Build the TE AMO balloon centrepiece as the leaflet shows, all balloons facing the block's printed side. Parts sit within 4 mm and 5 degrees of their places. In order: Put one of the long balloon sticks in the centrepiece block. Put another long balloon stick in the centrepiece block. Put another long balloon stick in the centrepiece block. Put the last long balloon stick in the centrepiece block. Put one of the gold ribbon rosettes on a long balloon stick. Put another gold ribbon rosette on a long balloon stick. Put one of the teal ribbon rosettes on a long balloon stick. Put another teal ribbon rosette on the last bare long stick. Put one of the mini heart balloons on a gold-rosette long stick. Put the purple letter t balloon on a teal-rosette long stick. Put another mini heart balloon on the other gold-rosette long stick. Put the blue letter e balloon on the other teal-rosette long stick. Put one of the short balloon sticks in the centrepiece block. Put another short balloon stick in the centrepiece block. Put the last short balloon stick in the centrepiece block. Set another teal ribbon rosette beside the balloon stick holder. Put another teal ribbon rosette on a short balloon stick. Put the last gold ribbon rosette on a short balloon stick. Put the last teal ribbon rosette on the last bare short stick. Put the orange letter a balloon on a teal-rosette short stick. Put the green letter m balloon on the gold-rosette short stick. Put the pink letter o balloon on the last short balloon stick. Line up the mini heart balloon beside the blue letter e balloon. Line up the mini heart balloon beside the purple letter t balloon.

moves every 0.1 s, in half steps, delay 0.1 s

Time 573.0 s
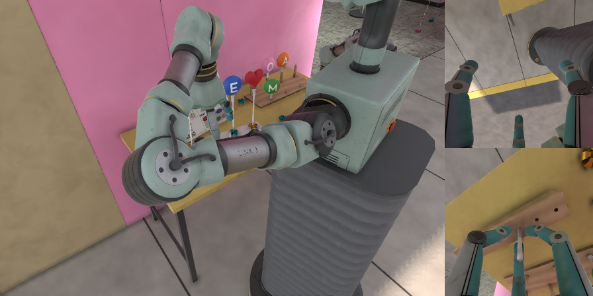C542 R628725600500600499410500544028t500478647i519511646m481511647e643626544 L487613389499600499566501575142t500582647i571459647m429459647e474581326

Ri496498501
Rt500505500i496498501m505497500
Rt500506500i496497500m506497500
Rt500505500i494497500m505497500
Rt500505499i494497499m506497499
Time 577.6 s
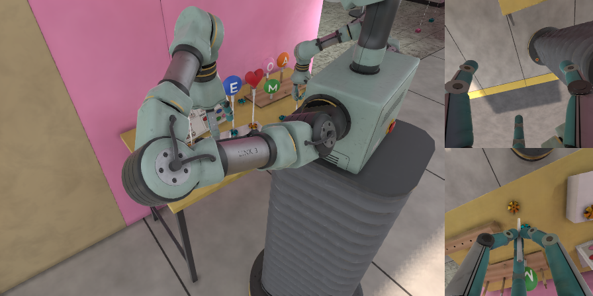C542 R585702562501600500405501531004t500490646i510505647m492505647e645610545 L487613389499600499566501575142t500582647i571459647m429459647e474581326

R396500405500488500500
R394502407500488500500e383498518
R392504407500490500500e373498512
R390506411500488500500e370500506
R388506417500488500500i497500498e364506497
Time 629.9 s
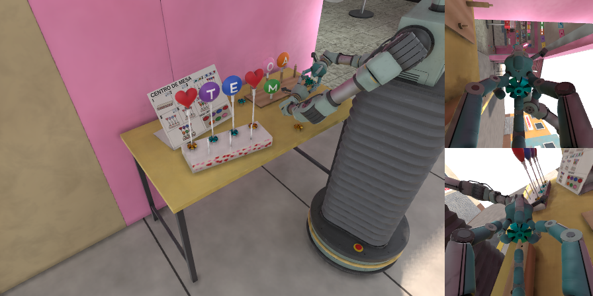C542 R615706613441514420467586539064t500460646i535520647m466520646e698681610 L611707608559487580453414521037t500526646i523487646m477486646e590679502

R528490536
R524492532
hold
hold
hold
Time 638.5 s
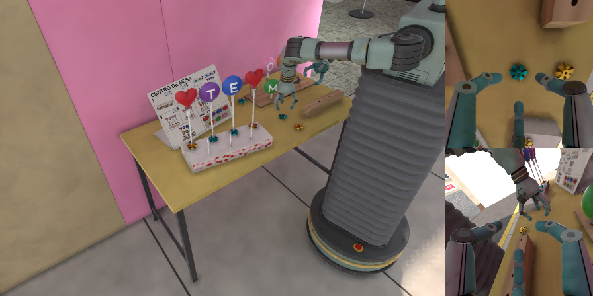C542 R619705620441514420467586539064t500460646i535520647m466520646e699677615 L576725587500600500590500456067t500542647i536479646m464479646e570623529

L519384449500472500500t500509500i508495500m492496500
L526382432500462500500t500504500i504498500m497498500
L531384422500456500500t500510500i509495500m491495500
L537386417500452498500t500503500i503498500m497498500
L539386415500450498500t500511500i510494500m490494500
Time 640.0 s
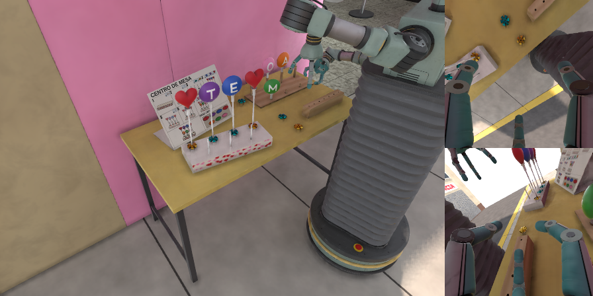C542 R619705619441514420467586539064t500460646i535520647m466520646e699677615 L588660541499600501591500542142t500580647i571459647m429459647e557577482

L483404393498458498500
L481406391498458498500e535478361
L481408389498458500500e541486363
L481408389498458500500e543498367
L479408389498458500500e548506375
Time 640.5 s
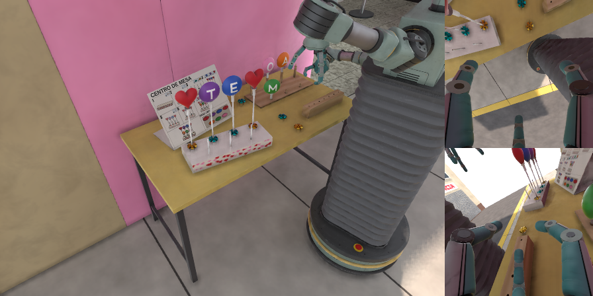C542 R619705619441514420467586539064t500460646i535520647m466520646e699677615 L584641520499600501574500567142t500582646i571459647m429459647e563572453

L479406391498460500500e543524387
L479406395498460500500e534538406
L484418409498466498500e523542428
L489432427498472498500e517534451
L495456452498482500500e508522473
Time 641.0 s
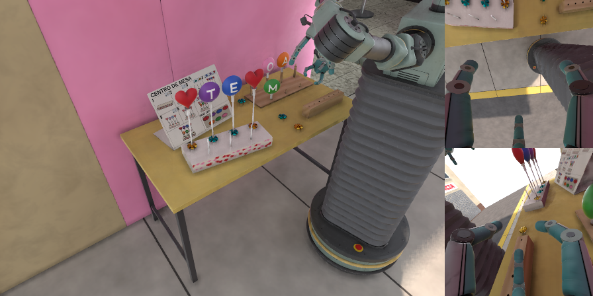C542 R619704619441514420467586539064t500460646i535520647m466520646e699677615 L579623498499600501552500585142t500582646i571459647m429459647e571577429

Le503508492
hold
hold
hold
hold
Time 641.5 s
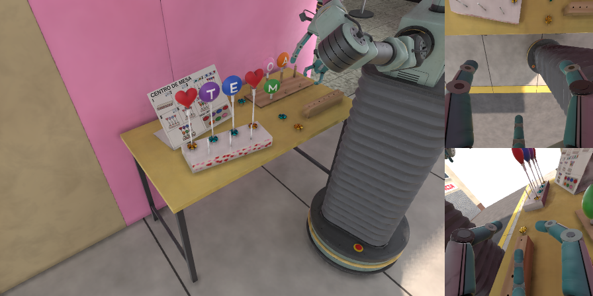C542 R619704619441514420467586539064t500460646i535520647m466520646e699677615 L578618492499600500545500589142t500582646i571459647m429459647e572580426

hold
hold
L504498502
hold
hold
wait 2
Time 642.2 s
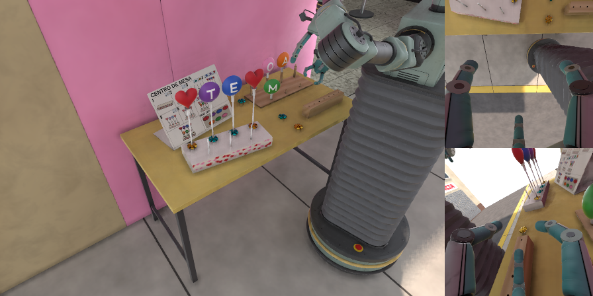C542 R619704619441514420467586539064t500460646i535520647m466520646e699677615 L578618492499600500546501589142t500582646i571459647m429459647e572580426

R504496500502500500500
R506488506506498500500
R509476519514494499500
R516456535526488498500
R523438551538484496500
R534422562550480491500
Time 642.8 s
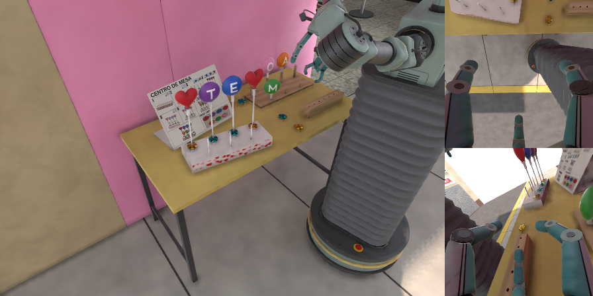C542 R621701623444522420466582546064t500460646i535520647m466520646e701673620 L578618492499600500546501589142t500582646i571459647m429459647e572580426

R547408573559478488500e533412580
R561398580569478483500e546394589
R578392585573478479500e560380588
R596390584576482473500e569374580
R612392581576486471500e581370569
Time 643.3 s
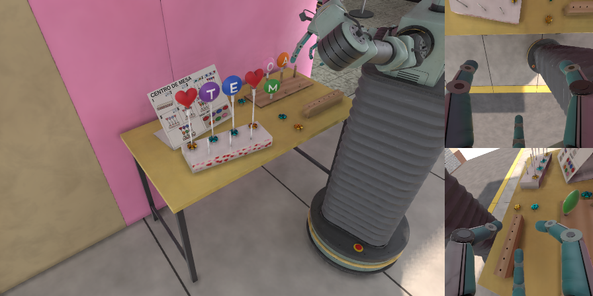C542 R630685637458557429465563570064t500460646i535520647m466520646e708658633 L578618493499600500546501589142t500582646i571459647m429459647e572580426

R623396574574490467500e594368554
R633404566570494467500e599374540
R638414553564498468500e600380526
R639424543558500468500e599392512
R634436531550502471500e594406500
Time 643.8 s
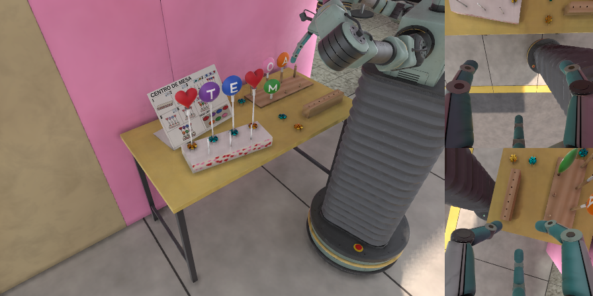C542 R655666653480592466470527591064t500460646i535520647m466520646e728632644 L579618493499600500546501589142t500582646i571459647m429459647e572580426

R624448520540504473500e590424490
R609460513533506478500e579442485
R589470506525506482500e563458484
R566478502519504487500e545470487
R542486499
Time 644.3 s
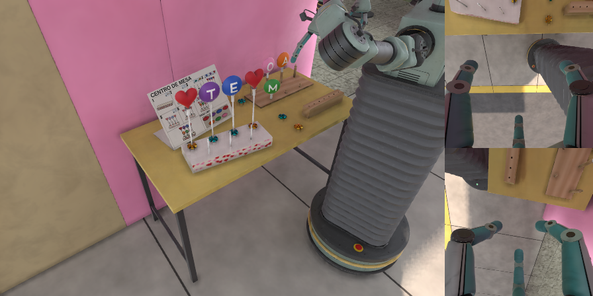C542 R680656658496600495476504597064t500460646i535520647m466520646e747617642 L579618493499600500546501589142t500582646i571459647m429459647e572580426

R522492497
hold
R504496498
hold
hold
hold
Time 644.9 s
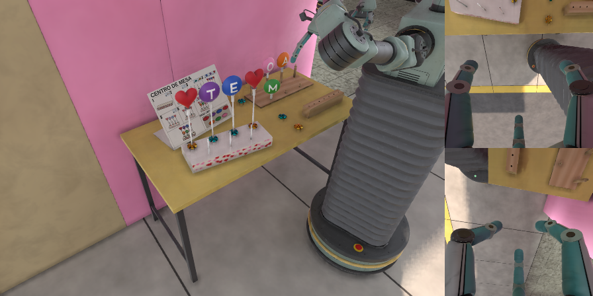C542 R685655658500600499477501597064t500460646i535520647m466520646e751614641 L579618493499600500546501589142t500582646i571459647m429459647e572580426

R504500498
R514508501
R524516506
R524514506
R516508503502500500500
hold
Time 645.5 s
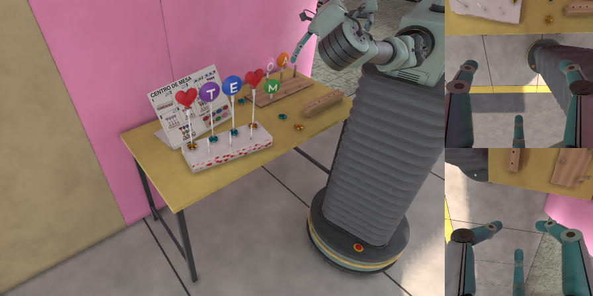C542 R688657659500600499477501597064t500460646i535520647m466520646e753615640 L579618493499600500546501589142t500582646i571459647m429459647e572580426

hold
hold
B500500501
B500500507
R502498498 B501501519
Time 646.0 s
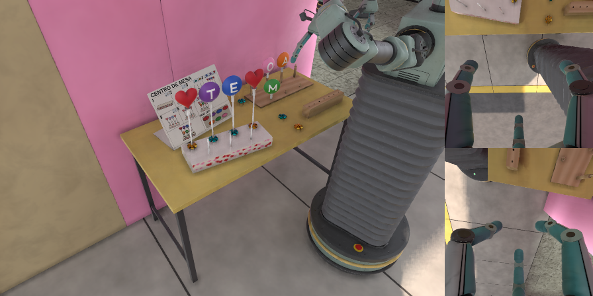C542 R688657659500600500477500597064t500460646i535520647m466520646e754615639 L579618493499600500545501589142t500582646i571459647m429459647e572580426

L502498496 B502503533
B502504545
B503504556
B503505565
B503506571
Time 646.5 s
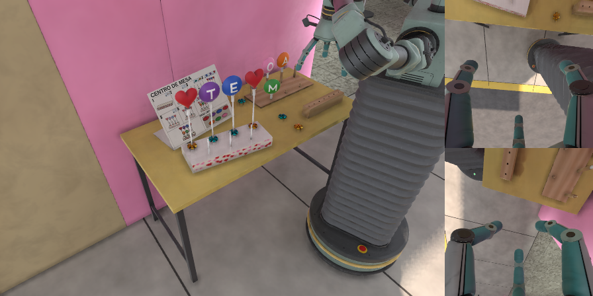C542 R667658658500600500464500593064t500460646i535520647m466520646e734615647 L580618478499600499533501594142t500582646i571459647m429459647e583580411

B504506574
B504505575
B503505573
B503505568
B503505560
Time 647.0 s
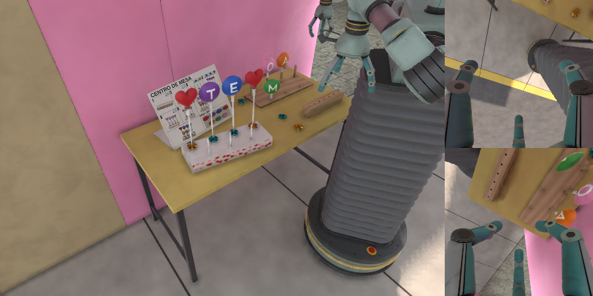C542 R624658645500600500440500580064t500460646i535520647m466520646e692615653 L589618449499600499506501600142t500582646i571459647m429459647e610580385

B503504550
B502503539
B501502526
B501501513
B503501509
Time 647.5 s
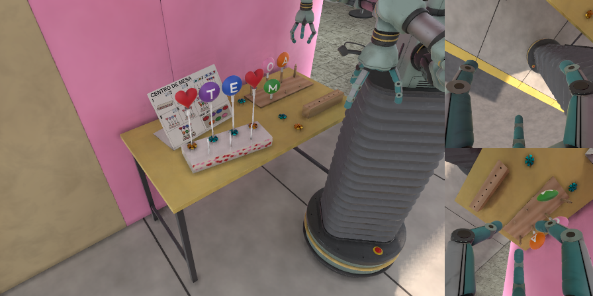C542 R598657631500600500427500568064t500460646i535520647m466520646e664615651 L599618431500600499489500599142t500582646i571459647m429459647e631580373

B509503518
B517507533
B525510547
B531512558
B535514566
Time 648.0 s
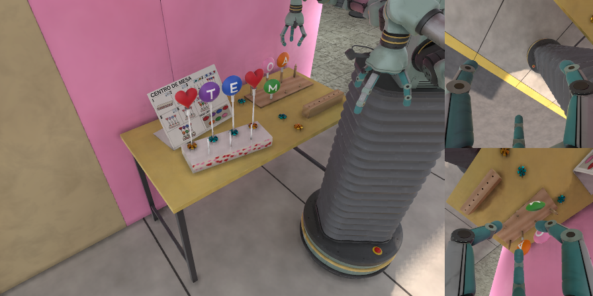C542 R577657620500600500419500559064t500460646i535520647m466520646e633615645 L601617422499600499477501597142t500582646i571459647m429459647e639580364

B537516570
B537516571
B535515569
B531513563
B526511553
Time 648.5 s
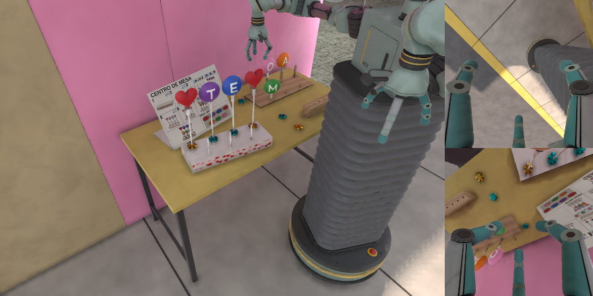C542 R534658586500600500408500539064t500460646i535520647m466520646e589614627 L603618398500600499455501589142t500582646i571459647m429459647e654580354

B521508540
B514505526
B506502511
hold
hold
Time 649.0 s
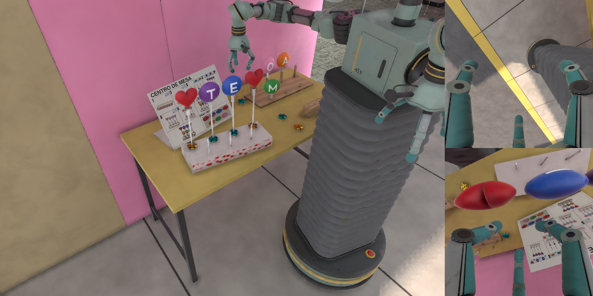C542 R515657562500600501404500526064t500460646i535520647m466520646e564614612 L608618386500600499444500583142t500582646i571459647m429459647e664580349

hold
hold
hold
hold
hold
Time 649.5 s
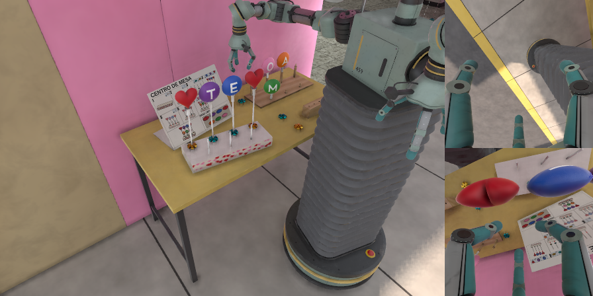C542 R515657564500600500404500526064t500460646i535520647m466520646e564615611 L608618387500600499444501583142t500582646i571459647m429459647e663580349

hold
hold
R491512519 L504498502
R474530534
R457556555
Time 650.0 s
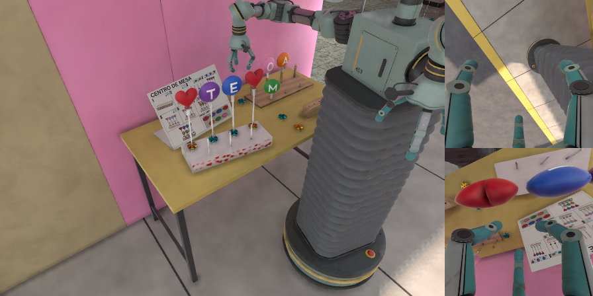C542 R515658564500600500404500526064t500460646i535520647m466520646e565615612 L608618387500600499444501583142t500582646i571459647m429459647e663580349

R450576569
R451594577
R459604581500502502500i499499500m501500500
R471612574t500501500
R482618567
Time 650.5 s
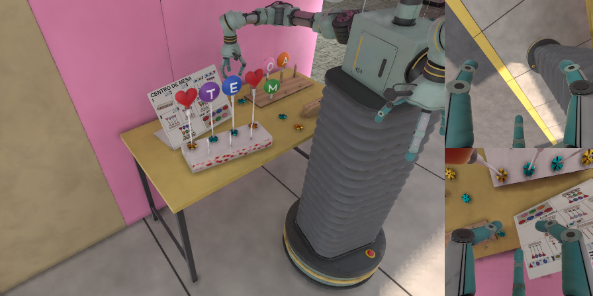C542 R505676579501600500404501527064t500460646i534520647m466520646e567621613 L608618387500600499444501583142t500582646i571459647m429459647e663580349

R499624552t500504500i495497499m505497499
R515626541500502502500t500500501i499500500m500499500
R532626528t500504499i495497499m505497499
R545626519t500501500i501501500m499500500
R559624512t500501500
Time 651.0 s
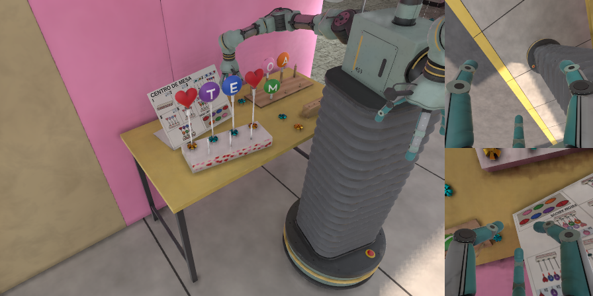C542 R505699588501600500404501528058t500462647i532518646m468518646e569626613 L608618387500600499444501583142t500582646i571459647m429459647e663580349

R571618513500502502500i501501501m499501501
R578608529
R581596551500502500500t500501500
R569574582500502500500
R553550609
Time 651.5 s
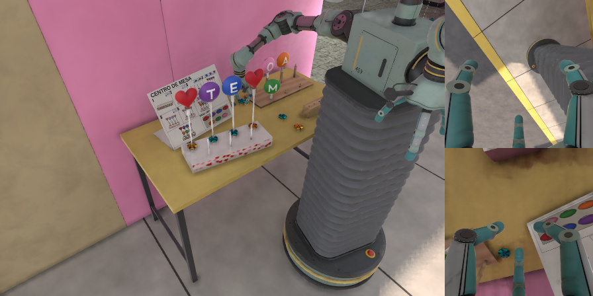C542 R519723593500600500404500529058t500463647i532519647m468519647e575629616 L608618387500600499444501583142t500582646i571459647m429459647e663580349

R537528630500502502500
R525514639
R515504641
R509498636
R506494618
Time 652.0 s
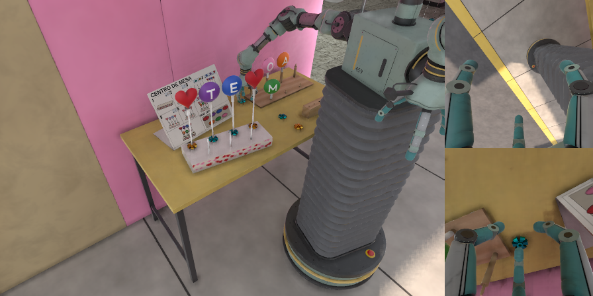C542 R527731617500600499405500530057t500464647i532519647m468519647e580626619 L608618387500600499444501583142t500582646i571459647m429459647e663580349

R504492594
R504494558
hold
R503496508
hold
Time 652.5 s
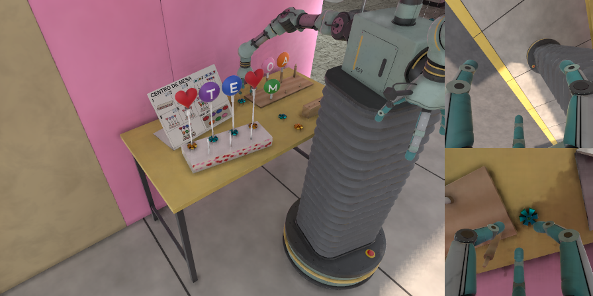C542 R527730635500600499405500530057t500464647i532519647m468519647e580628619 L608618387500600499444501583142t500582646i571459647m429459647e663580349

hold
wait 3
R491498489500496500500
R481498479500490500500
R474498470500486500500
R474498470500484500500
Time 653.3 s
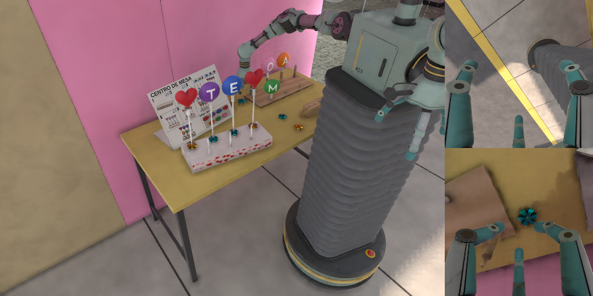C542 R526731634500600500404500528057t500464647i532519647m468519647e580629618 L608618387500600499444501583142t500582646i571459647m429459647e663580349

R482498477
R491498487
R498496496
R500496500500498500500
R502496500
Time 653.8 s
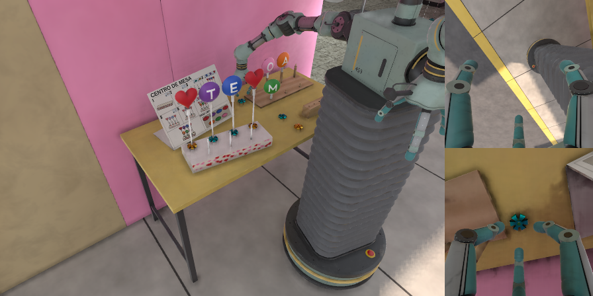C542 R522731630500600500402500522057t500464647i532519647m468519647e578631617 L608618387500600499444501583142t500582646i571459647m429459647e663580349

hold
hold
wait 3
R502518498
R502538498
R502554498
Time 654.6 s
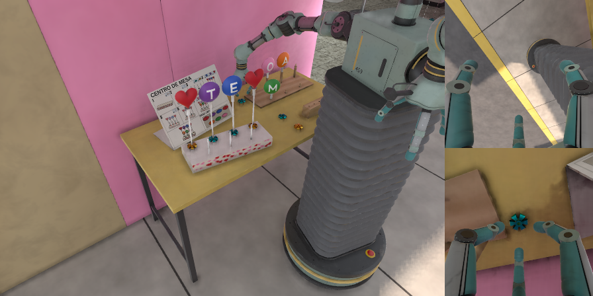C542 R522732630500600499402500521057t500464647i532519647m468519647e578634616 L608618387500600499444501583142t500582646i571459647m429459647e663580349

R502558498
R502554498
R502548498
R504532498502500500500
hold
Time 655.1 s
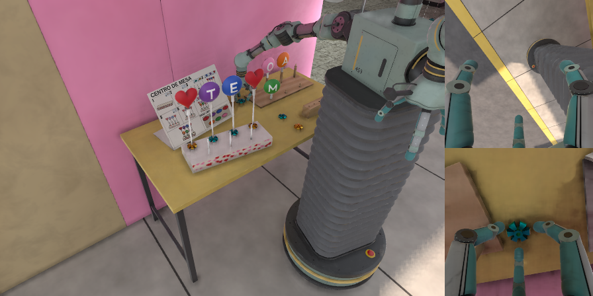C542 R522743630500600499402500521057t500464647i532519647m468519647e575642612 L608618387500600499444501583142t500582646i571459647m429459647e663580349

R504504500
Rt500504500i496497500m504498500
Rt500512500i489493500m510494500
Rt500512500m510494500
Rt500508500
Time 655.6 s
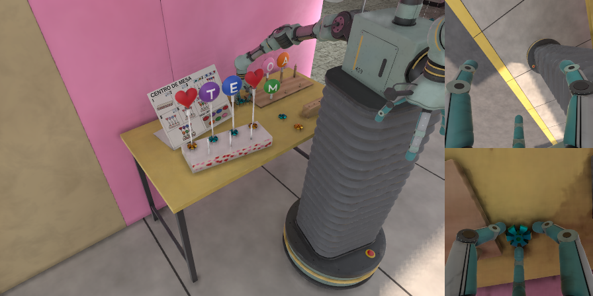C542 R522745630500600500402500521049t500468647i529517647m472517647e575644610 L608618387500600499444501583142t500582646i571459647m429459647e663580349

Rt500503499i495497498m505497498
Rt500503498i494497497m505497497
R502498500
R502484498i496497498m504497498
R500468498
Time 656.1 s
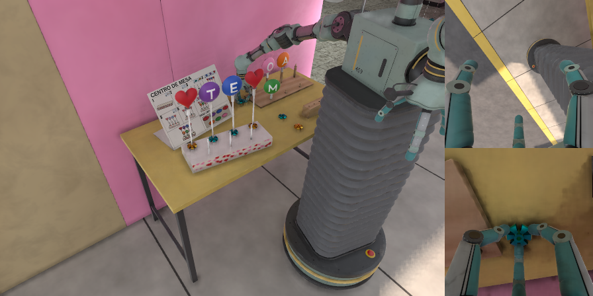C542 R522745630500600500402500521037t500474646i523513646m477513646e575644610 L608618387500600499444501583142t500582646i571459647m429459647e663580349

R502448500
R504434500
R504428500
R502432498
R500450498
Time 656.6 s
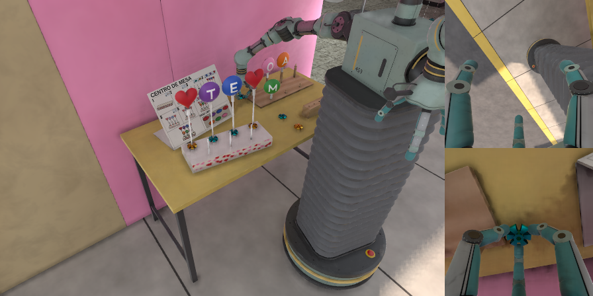C542 R522736630500600500402500521037t500474646i523513646m477513646e577636615 L608618387500600499444501583142t500582646i571459647m429459647e663580349

hold
hold
hold
hold
hold
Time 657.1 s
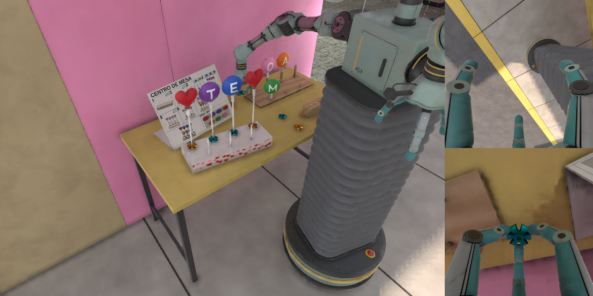C542 R522730630500600500402500521037t500474646i523513646m477513646e578631617 L608618387500600499444501583142t500582646i571459647m429459647e663580349

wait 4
Rm503497499
Re508514499
Re512522499
Re516526499
Rt500504499i497496499m503498499e514526499
Re516528497
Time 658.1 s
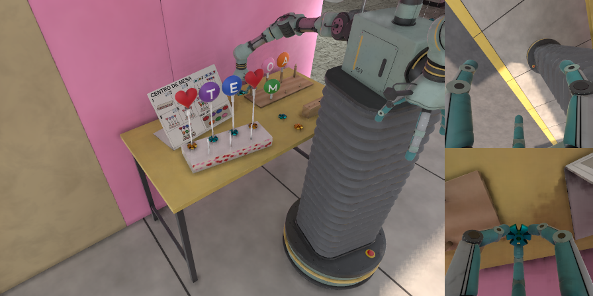C542 R522730630500600500402500521037t500474646i523513646m477513646e580633617 L608618387500600499444501583142t500582646i571459647m429459647e663580349

Re516532497
Re516534495
Re516538493
Re515540491
Re515542489
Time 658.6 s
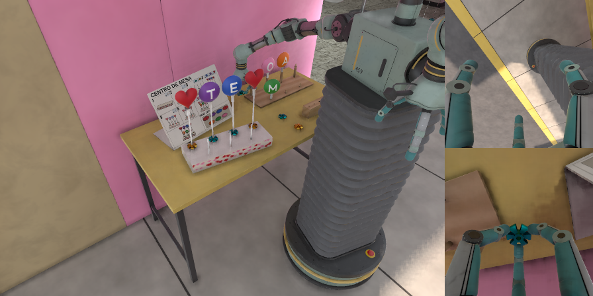C542 R522730630500600500402500521037t500474646i523512646m477513646e583639617 L608618387500600499444501583142t500582646i571459647m429459647e663580349

Re515544487
Re511538487
hold
hold
hold
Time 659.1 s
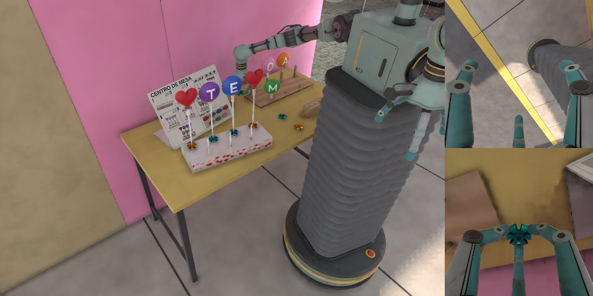C542 R522730630500600500402500521037t500474646i523512646m477513646e586647615 L608618387500600499444501583142t500582646i571459647m429459647e663580349

hold
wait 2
Re492484505
Re489470509
Re485460511
Re483462509
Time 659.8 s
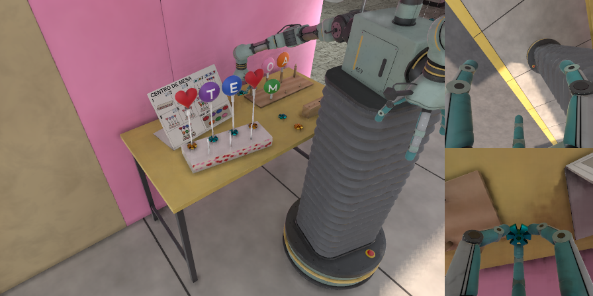C542 R522730630500600500402500521037t500474646i523512646m477513646e585645615 L608618387500600499444501583142t500582646i571459647m429459647e663580349

Re482464507
Re482466505
Re484468503
Re484472501
Re484474499
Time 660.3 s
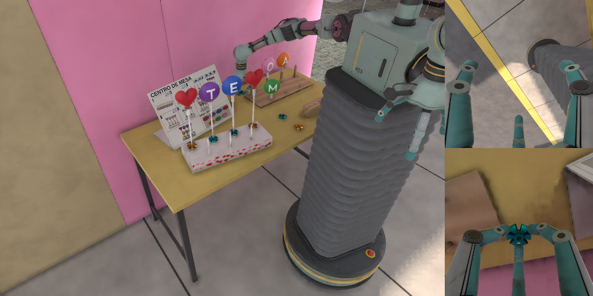C542 R522730630500600500402500521037t500474646i523512646m477513646e581636617 L608618387500600499444501583142t500582646i571459647m429459647e663580349

Rt500505498m502497499
Re490486499
hold
hold
hold
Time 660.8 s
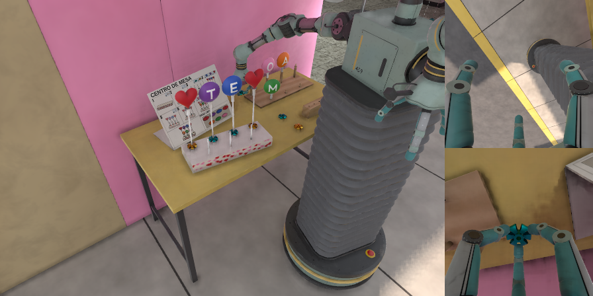C542 R522730630500600500402500521037t500474646i523512646m477513646e580633617 L608618387500600499444501583142t500582646i571459647m429459647e663580349

hold
hold
R495478482
R488458463500502500500
R480434437500506500500
R477420419500508500500
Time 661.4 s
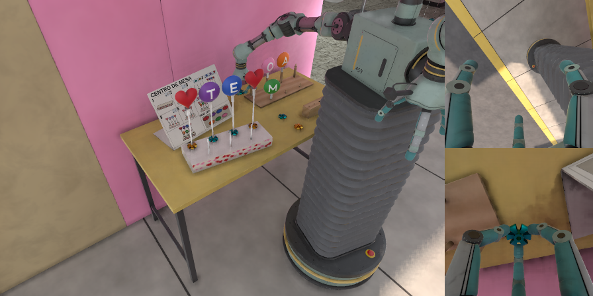C542 R521728628500600500402500521037t500474646i523512646m477513646e580631618 L608618387500600499444501583142t500582646i571459647m429459647e663580349

R470408410500508502500
R468404406500508500500
R464402406500510500500
R462400408500510500500
R462400408500510500500
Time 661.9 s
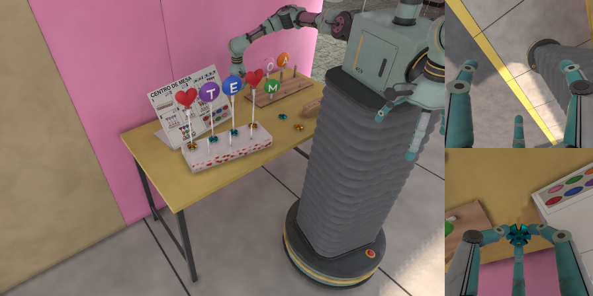C542 R514711610500600500404500527036t500474646i523512646m477513646e578624619 L608618387500600499444501583142t500582646i571459647m429459647e663580349

R462400408500510500500
R462400408500512500500
R462398408498512500500
R460396408500512500500t500503499i495498498m504498499
R458396409500514500500
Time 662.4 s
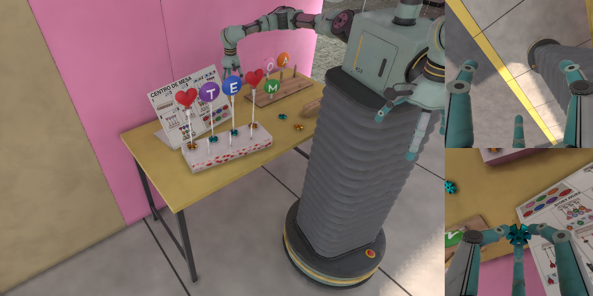C542 R505689590500600500406500535036t500474646i523512646m477513646e570625614 L608618387500600499444501583142t500582646i571459647m429459647e663580349

R458396409500514500500
R460396408500514500500
R464398408500516500500
R466398406500516500500
R468400404500518500500
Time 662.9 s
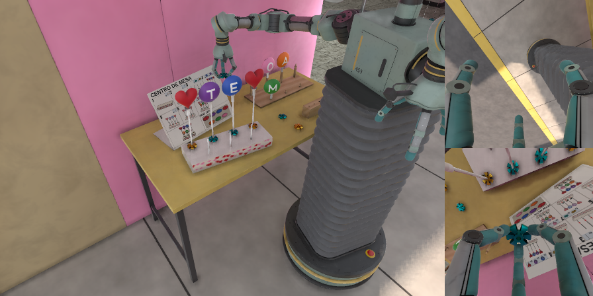C542 R496669571500600500410500544036t500474646i522513646m477513646e555623603 L608618387500600499444501583142t500582646i571459647m429459647e663580349

R469402400500520502500
R473408394500522502500
R479416389500522500500i497497498
R484426383500524500500
R490436376500524500500e448432417 Le498498500
